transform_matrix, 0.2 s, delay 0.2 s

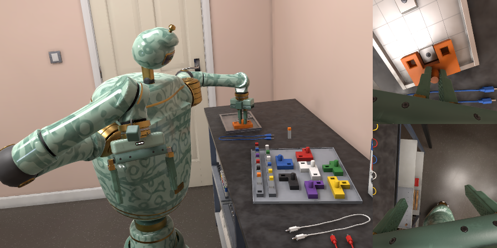R 368 -422 301, 23 -20 -95, -62 -78 1, 110. L 96 699 51, 1 -1 -100, 100 -1 1, 15. Base. Camera 854 -984 702, -52 79 -33, 85 52 -9
right matrix: 0.749 -0.620 0.234 0.368 -0.588 -0.785 -0.195 -0.422 0.305 0.008 -0.952 0.301; gripper: 0.110
left matrix: 0.006 1.000 0.008 0.096 1.000 -0.006 -0.010 0.699 -0.010 0.008 -1.000 0.051; gripper: 0.015
base: 0.000 0.000 0.000

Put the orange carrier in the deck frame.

right matrix: 0.749 -0.620 0.235 0.368 -0.588 -0.785 -0.196 -0.422 0.305 0.008 -0.952 0.301
left matrix: 0.006 1.000 0.008 0.095 1.000 -0.006 -0.007 0.699 -0.007 0.008 -1.000 0.040; gripper: 0.000
